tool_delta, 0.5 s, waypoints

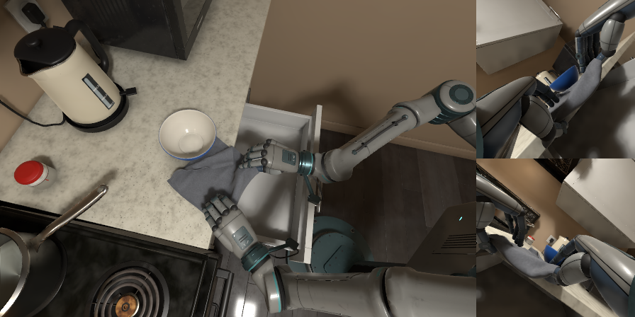R 46 541 210, -76 64 10, -63 -77 9, 0, tips 18 47 121, 21 61 122, 4 51 124, -13 50 120, -28 52 107. L -15 563 106, -44 71 55, 44 70 -56, 40, tips 15 -20 122, 21 -75 123, 4 -75 123, -12 -76 120, -27 -77 107. Camera 1480, 4 92 39, 100 -5 0

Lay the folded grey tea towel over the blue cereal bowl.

R500500500t499517491i499494499m501491497r500500500l500500500 L482497504t500500500i500500500m500500500r500501500l500500500
